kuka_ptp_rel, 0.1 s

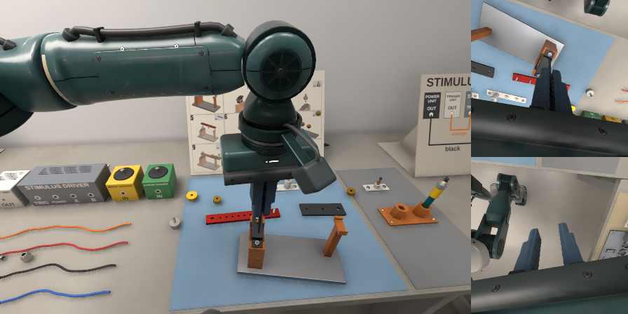R joints 84 114 -46 137 -58 114 14, 180 -395 1081, -1 0 -100, 29 -96 0, 26. L joints 107 4 -85 100 108 -93 -81, 327 -69 1042, -1 0 -100, -4 100 0, 3. Torso joints 359. Base. Head -6 37. Camera 116 -9 1301, 79 -8 -60, -10 -100 0

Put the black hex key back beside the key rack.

R: PTP_REL {A1 -7.55, A2 -2.79, A3 7.05, A4 0.56, A5 1.01, A6 -2.04, A7 9.23}
L: PTP_REL {A1 1.31, A2 0.25, A3 -0.36, A4 -0.51, A5 1.30, A6 0.24, A7 8.28}
L: GRIP(0.0)
